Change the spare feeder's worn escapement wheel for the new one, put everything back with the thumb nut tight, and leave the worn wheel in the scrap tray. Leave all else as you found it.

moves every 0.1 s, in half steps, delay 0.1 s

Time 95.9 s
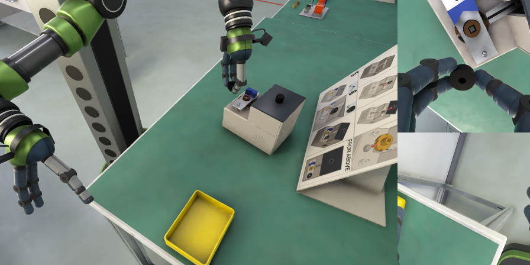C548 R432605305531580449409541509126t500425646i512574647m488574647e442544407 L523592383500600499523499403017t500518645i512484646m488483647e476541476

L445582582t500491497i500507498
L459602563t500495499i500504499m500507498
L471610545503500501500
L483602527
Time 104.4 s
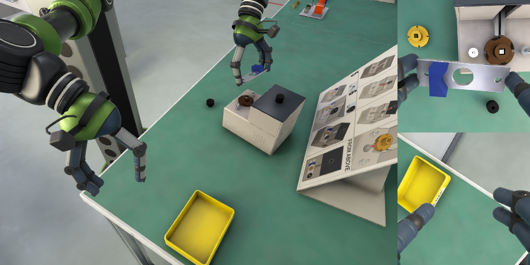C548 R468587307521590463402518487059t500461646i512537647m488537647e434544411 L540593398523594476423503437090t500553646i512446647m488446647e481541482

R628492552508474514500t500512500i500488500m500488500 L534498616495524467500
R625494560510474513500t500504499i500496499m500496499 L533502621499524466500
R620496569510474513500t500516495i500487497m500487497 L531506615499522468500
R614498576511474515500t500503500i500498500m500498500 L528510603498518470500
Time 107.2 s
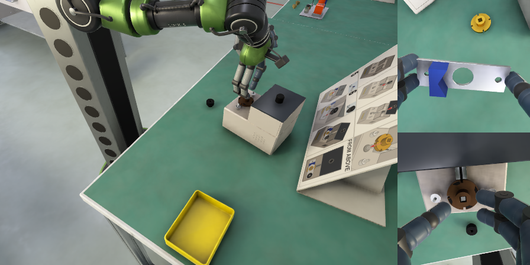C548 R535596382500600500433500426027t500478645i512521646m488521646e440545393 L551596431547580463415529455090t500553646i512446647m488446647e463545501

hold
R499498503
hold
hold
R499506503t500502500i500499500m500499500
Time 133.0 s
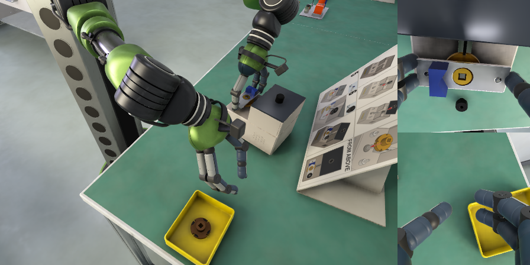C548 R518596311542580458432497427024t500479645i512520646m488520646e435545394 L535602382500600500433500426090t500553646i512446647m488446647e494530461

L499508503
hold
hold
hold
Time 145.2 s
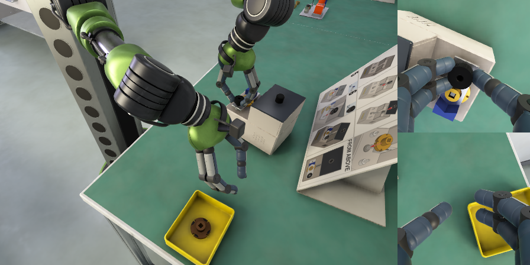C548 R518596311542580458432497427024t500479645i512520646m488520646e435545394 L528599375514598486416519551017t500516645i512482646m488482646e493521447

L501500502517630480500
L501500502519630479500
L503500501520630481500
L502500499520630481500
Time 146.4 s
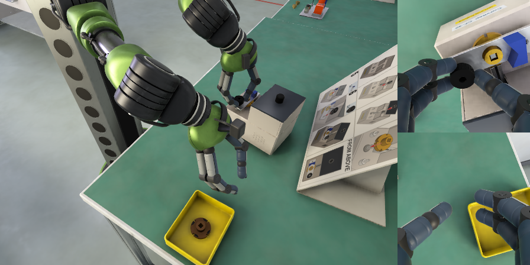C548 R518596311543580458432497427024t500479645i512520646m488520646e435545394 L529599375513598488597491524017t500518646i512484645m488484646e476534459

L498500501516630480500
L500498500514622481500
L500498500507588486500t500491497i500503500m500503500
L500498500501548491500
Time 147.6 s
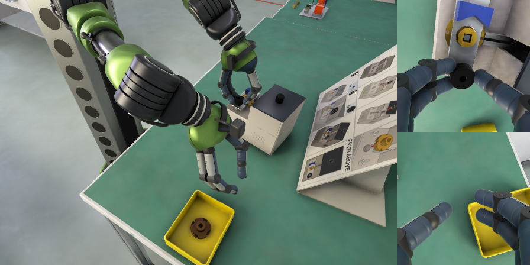C548 R518596311542580458432497427024t500479645i512520646m488520646e435545394 L529599375513598487583482447019t500519646i512483645m488483646e474539471

L502498504480370515500t500502500i500497500
L499498503482368514500
L500496504483368516500t500502500
L497496503484368518500
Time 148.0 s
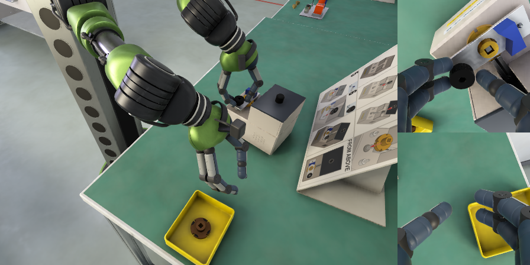C548 R518596311542580458432497427024t500479645i512520646m488520646e435545394 L529599375514598486598489518025t500522646i512480645m488480646e476535461

L498498505482368519500
L495498504482368519500i500499501m500499501
L496498506482368519500
L495496504484368520500i500499501m500499501
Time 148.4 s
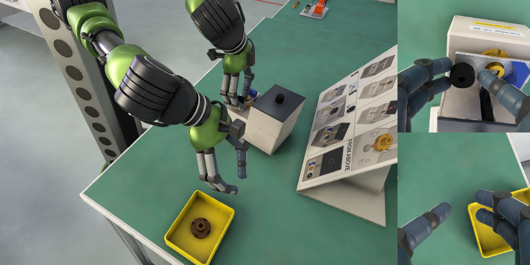C548 R518596311542580458432497427024t500479645i512520646m488520646e435545394 L529599375515598486557504582027t500524646i512479646m488479646e481526449

L497498503483370520500i500499500m500499500
L497496503483370520500
L497498503480370519500
L494498502480368519500
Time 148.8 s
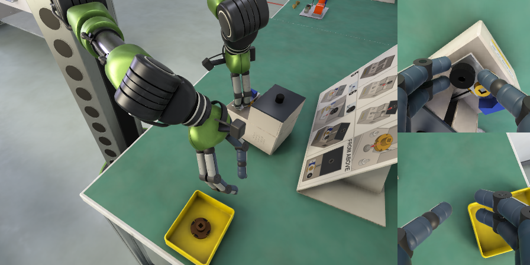C548 R518596311542580458432497427024t500479645i512520646m488520646e435545394 L529599375515598487482516597028t500524646i512478646m488478646e489519442

L496498502480368519500
L496498502480368519500
L496498500480368519500
L497498499478368520500
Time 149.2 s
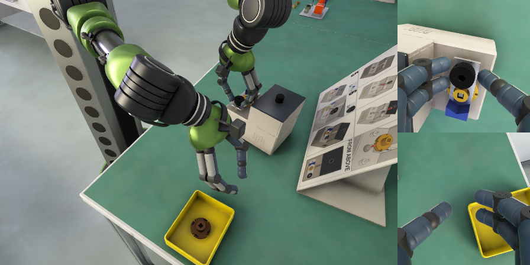C548 R518596311543580458432497427024t500479645i512520646m488520646e435545394 L528599375516598488418520554029t500524646i512478646m488478646e493521446

L497498499478368520500
L498498501477370518500
L498498501477368518500
L498498501478368516500
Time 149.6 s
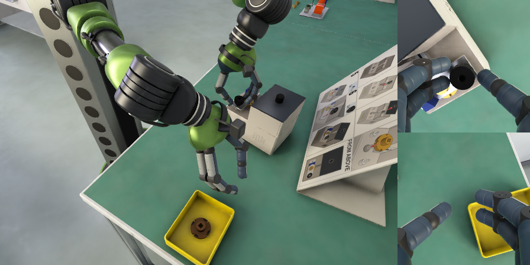C548 R518596311543580458432497427024t500479645i512520646m488520646e435545394 L528599375515598488403512479029t500524646i512478646m488478646e490529457

L498498501478368516500
L500498500478368516500
L500498500478370516500
L500496500478376514500
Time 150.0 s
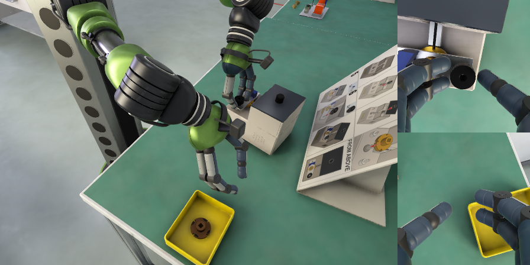C548 R518596311543580458432497427024t500479645i512520646m488520646e435545394 L528599375514598489446498416029t500524646i512478646m488478646e483537469

L500496500479384513500
L500496500482412510500
L500496500489448505500
hold
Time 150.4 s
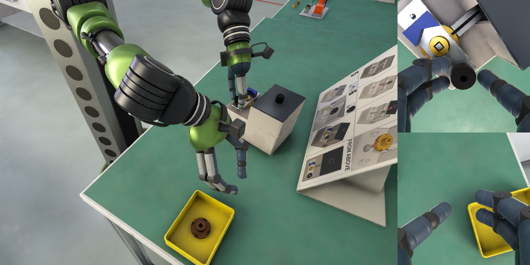C548 R518596311543580458432497427024t500479645i512520646m488520646e435545394 L529599375513598488512486402029t500524646i512478646m488478646e477540474

hold
hold
Lt500499500
L499500503499504498500t500494500i500504500m500504500
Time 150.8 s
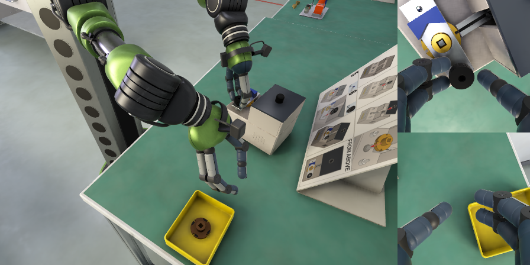C548 R518596311542580458432497427024t500479645i512520646m488520646e435545394 L529599375514598487521484404029t500524646i512478646m488478646e476540475

L497500503501510497500
L497500503503520497500t500494499i500504500m500504500
L499498503505534496500t500496500i500504500m500499500
L499500503510564492500t500499500i500504500m500499500
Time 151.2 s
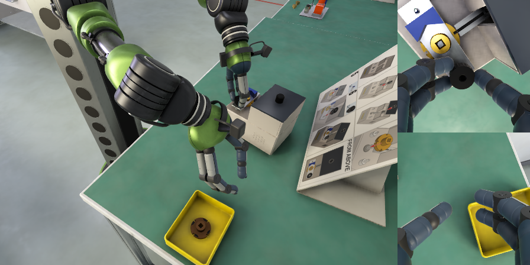C548 R518596311543580458432497427024t500479645i512520646m488520646e435545394 L529599375514598487514485402021t500519646i512481646m488481647e476540475

L497500503514592488500t500498499i500501500m500501500
L494500502517616484500t500494498i500502499m500504499
L494498502517626484500
L497498503517630484500t500493498m500504499
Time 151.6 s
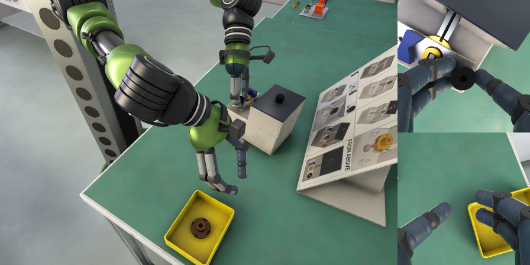C548 R518596311542580458432497427024t500479645i512520646m488520646e435545394 L528599375515598488461495408019t500518646i512482647m488481646e480539472

L497496503518630486500t500493498i500504499m500504499
L498498505520632485500t500493497i500505498
L500498504519632483500t500492497i500506498m500505498
L500498504521630483500m500506498
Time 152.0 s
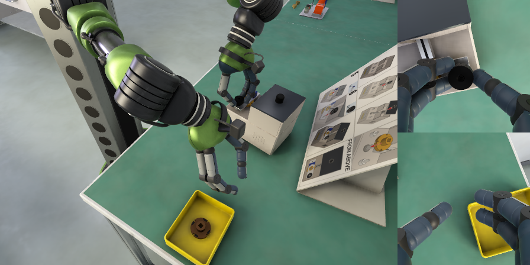C548 R518596311542580458432497427024t500479645i512520646m488520646e435545394 L528599375514598487408508462018t500517645i512482647m488481646e488533462

L500496504521630483500i500507498
L502496504521630483500
L502496506521630483500m500507498
L502496504520630481500
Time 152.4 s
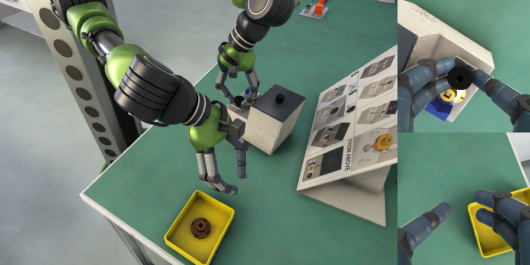C548 R518596311542580458432497427024t500479645i512520646m488520646e435545394 L528599375514598486409518538018t500516645i512482647m488481647e493524450

L503498503520630481500
L503498503519630479500
L503498503517630480500
L503498501517630480500
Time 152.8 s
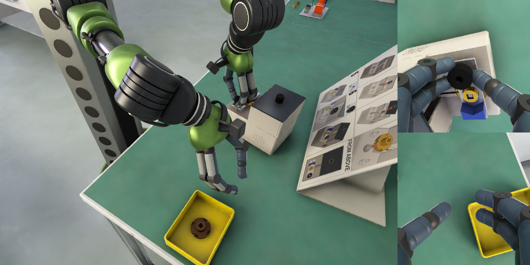C548 R518596311542580458432497427024t500479645i512520646m488520646e435545394 L528599376513598487463517592017t500516645i512482647m488481647e491518442

L503498501517632480500
L502498499519632479500
L502498499519632477500
L502498499517632478500
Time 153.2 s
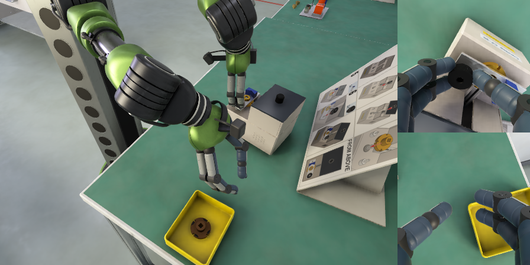C548 R518596311542580458432497427024t500479645i512520646m488520646e435545394 L529599376512598487539507592017t500517645i512483646m488482647e485523445

L502498499517632480500
L500498500517632480500
L499498498517632480500
L499498498515632479500
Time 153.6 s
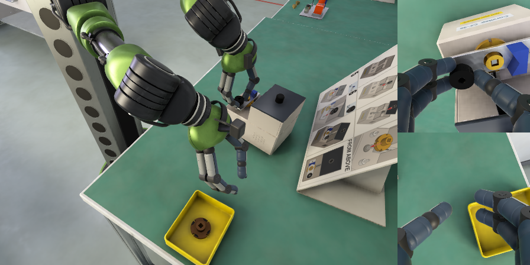C548 R518596311543580458432497427024t500479645i512520646m488520646e435545394 L529599375512599488592493538017t500518645i512484646m488483646e478531455

L499498498515632479500
L498498501513630479500i500504499m500504499
L500496500514626481500
L499496498509594485500
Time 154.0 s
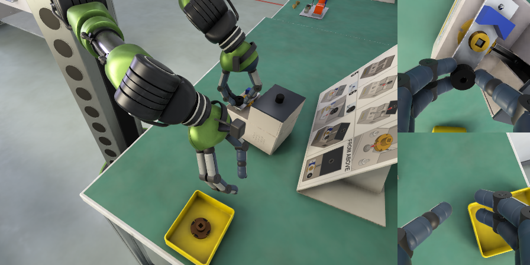C548 R518596311543580458432497427024t500479645i512520646m488520646e435545394 L529599375513599489591484462018t500519646i512484646m488484646e475538467

L500496500502552490500
L500496500
Lt500493498i500501500m500501500
hold
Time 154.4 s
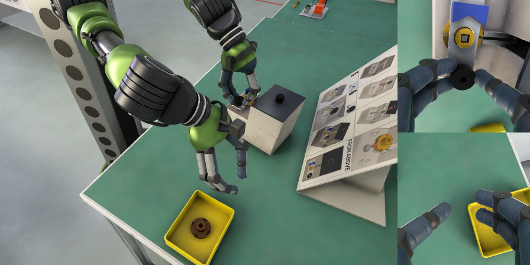C548 R518596311542580458432497427024t500479645i512520646m488520646e435545394 L529599375514598488574482435018t500519646i512484646m488484646e474540472

hold
Li500503499
L498498501497496499500t500496499i500502500m500502500
L499498503496482502500t500499500i500501500m500501500
L499498503493456505500t500501500i500499500m500499500
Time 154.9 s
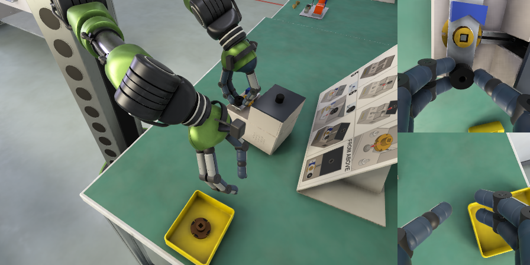C548 R518596311542580458432497427024t500479645i512520646m488520646e435545394 L529599375514598487575481436019t500518646i512482646m488482646e474540473

L499500503489422511500t500503500i500497500m500497500
L499500503484392513500t500504500i500496500m500496500
L499498503482376514500
L499496503482370514500t500503499m500499500
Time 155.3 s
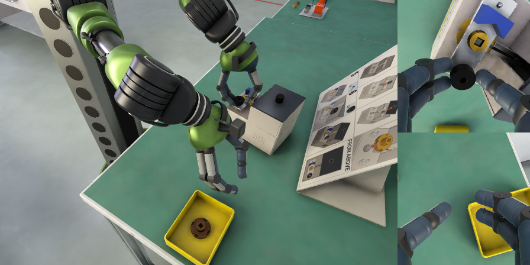C548 R518596311542580458432497427024t500479645i512520646m488520646e435545394 L529599375513598487596484478026t500522646i512480646m488479646e474538468

L499496503483368516500
L498498505483368516500t500501499
L498498505484368518500i500499500
L496498506484370518500
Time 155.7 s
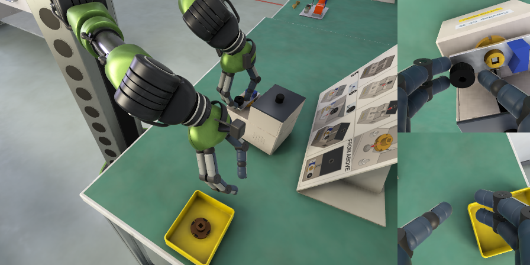C548 R518596311542580458432497427024t500479645i512520646m488520646e435545394 L529599375514598486585495553029t500524645i512478646m488478646e477532456

L497496503482370519500t500499500m500500501
L498498505482370519500
L497496503482368519500
L495498504483368520500
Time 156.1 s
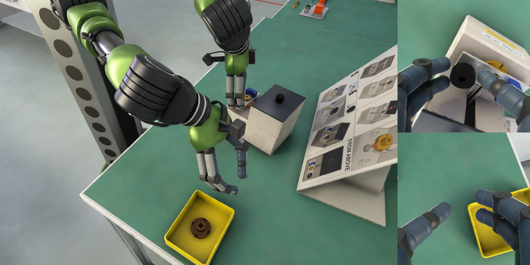C548 R518596311542580458432497427024t500479645i512520646m488520646e435545394 L529599375515598486523510597028t500523645i512478646m488478647e484523445

L494496502483370520500
L497498503481370521500
L497498503480370519500
L496498502480370519500
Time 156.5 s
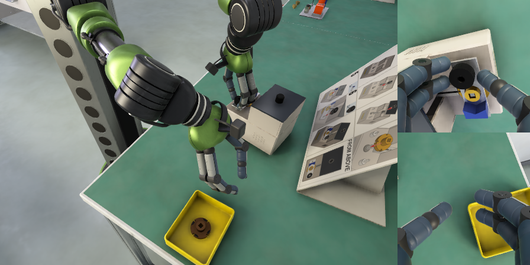C548 R518596311542580458432497427024t500479645i512520646m488520646e435545394 L528599375515598487448519583028t500523645i512478646m488478647e491518442

L496498502480370519500
L496498502480370519500
L498498501479368517500
L498498501477368518500
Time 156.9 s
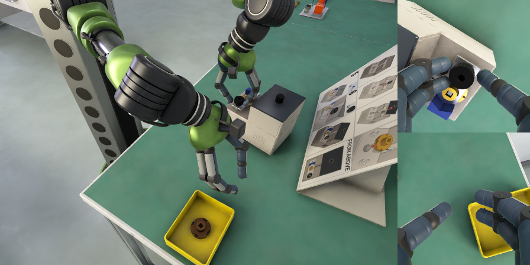C548 R518596311543580458432497427024t500479645i512520646m488520646e435545394 L528599375515598488404517521028t500523645i512478646m488478647e493523450

L498498501477368518500
L498498501477370518500
L500498500479370517500
L500498500478370516500
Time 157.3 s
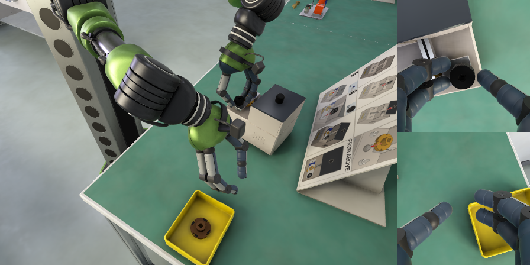C548 R518596311543580458432497427024t500479645i512520646m488520646e435545394 L528599375514598488416505446028t500523645i512478646m488478647e488532462

L500498500478368516500
L500498500478372516500
L500496500479378513500
L500496500481390512500
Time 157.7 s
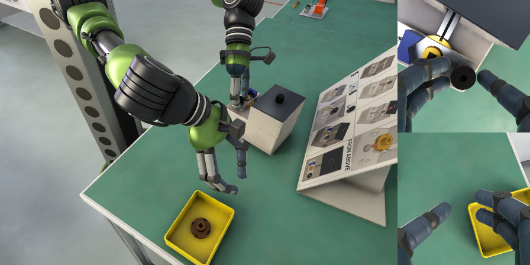C548 R518596311543580458432497427024t500479645i512520646m488520646e435545394 L528599375513598488478491403028t500523645i512478646m488478647e481538471

L500496500486422508500
hold
L498498501496486500500
hold
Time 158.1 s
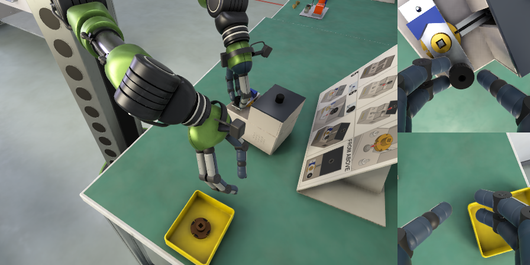C548 R518596311543580458432497427024t500479645i512520646m488520646e435545394 L529599374513598487521484403028t500523645i512478646m488478647e476540475

hold
L499498503501506497500t500497500i500503500m500504499
L499498503501512497500t500496500i500505500m500506499
L499498503503520497500t500496500m500506500
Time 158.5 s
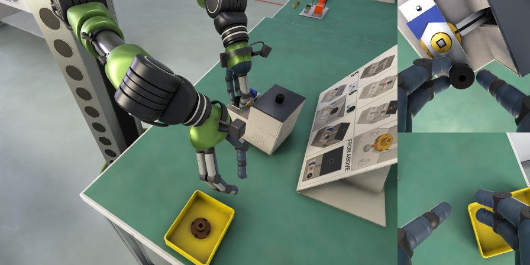C548 R518596311542580458432497427024t500479645i512520646m488520646e435545394 L529599375514598487520484403025t500522645i512479646m488480647e476540475

L499498503505532496500t500496500i500505500m500499500
L497498503510562492500t500496500i500505500m500499500
L497500503514592488500t500497499i500502499m500503499
L497500503517616484500t500494497i500504498m500506498
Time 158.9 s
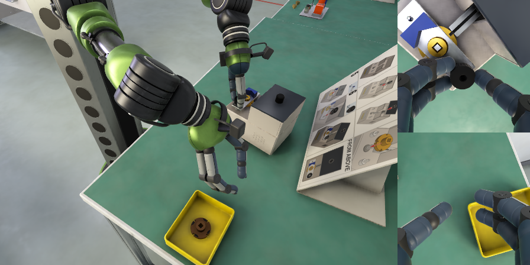C548 R518596311543580458432497427024t500479645i512520646m488520646e435545394 L528599375515598487495488401020t500519646i512483647m488481647e477540474

L497500503517626484500t500497498i500502498m500504499
L497498503517630484500t500496498i500502499
L497498503518632486500t500495499i500503499m500503499
L497498503520632485500i500504499m500504499
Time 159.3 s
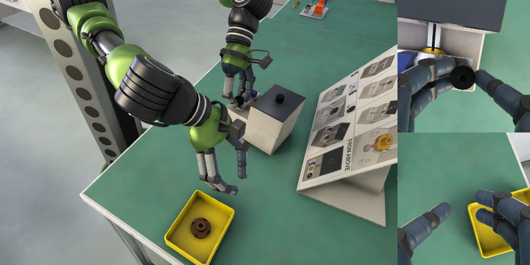C548 R518596311542580458432497427024t500479645i512520646m488520646e435545394 L528599375515598487429502429019t500518644i512483646m488483646e484536468

L497498503519632483500t500494499i500505499m500505499
L498498505519630483500t500494498i500506498m500506498
L500498504521630483500t500494498
L500498504521630483500
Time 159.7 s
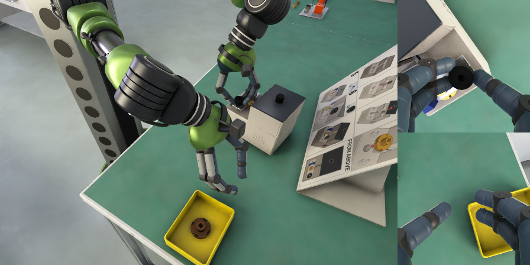C548 R518596311542580458432497427024t500479645i512520646m488520646e435545394 L528600375514598486401515500018t500517644i512482647m488482647e491529457

L500496504521630483500i500507498
L500496504521630483500
L502498504520630481500
L502498504518630481500
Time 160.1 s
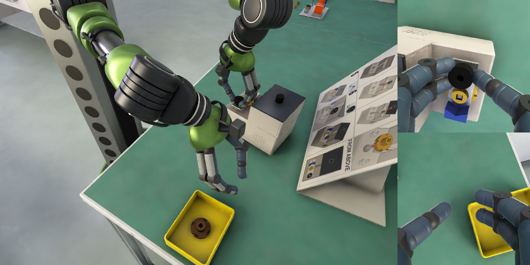C548 R518596311542580458432497427024t500479645i512520646m488520646e435545394 L528599376514598487432519570017t500517644i512482647m488482647e493520446

L502498504518630481500
L501498502518630481500
L501498502519630479500t500496499i500506498
L501498502519630479500t500497499i500504498m500505498
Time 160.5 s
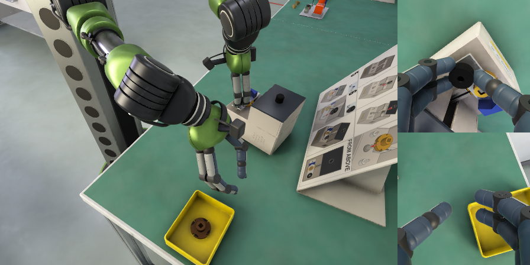C548 R518596311543580458432497427024t500479645i512520646m488520646e435545394 L529599376513598486502513599018t500517644i512483646m488483647e488519442

L501498502518630481500t500495499i500505498
L501498502518630481500t500494498m500505498
L501498502518630481500t500494498i500504499
L499498503517630480500t500495499i500503500m500503499
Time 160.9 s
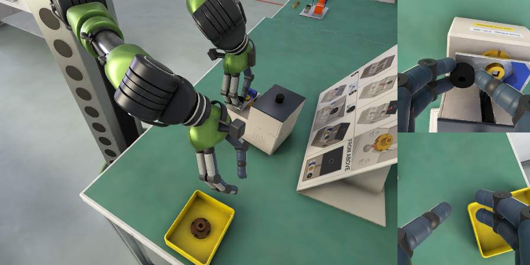C548 R518596311543580458432497427024t500479645i512520646m488520646e435545394 L529599375513598487572500570018t500518645i512483645m488484646e481527449

L499498503517630480500
L499500503517630480500t500494498
L499500503517630480500i500505499m500504499
L499500503518628481500t500492497
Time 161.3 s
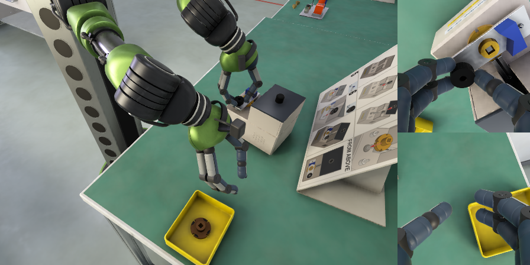C548 R518596311543580458432497427024t500479645i512520646m488520646e435545394 L529599375513598487599487499018t500519645i512483646m488484646e476535462

L499500503516624482500
L500498500510592487500
L501498502503550492500
hold
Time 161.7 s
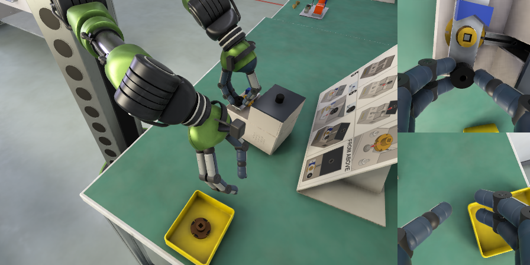C548 R518596311543580458432497427024t500479645i512520646m488520646e435545394 L529599375514598488576481437018t500518645i512483646m488484646e474540472

hold
hold
L499500503497484503500t500494497
L500500504493464505500t500497499i500502499m500501500
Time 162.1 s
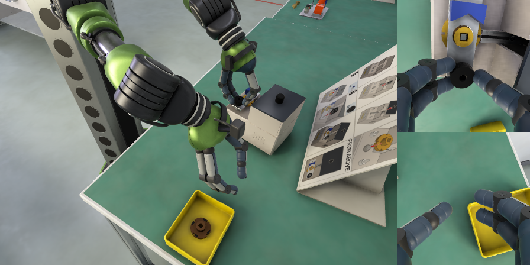C548 R518596311543580458432497427024t500479645i512520646m488520646e435545394 L529599375514598487573481435018t500518645i512483646m488484646e474540473

L500500504489430509500t500501500i500499500m500499500
L500500504486400512500t500502500i500498500m500498500
L500500504483378516500t500503500i500497500m500497500
L500500504483370516500i500497500
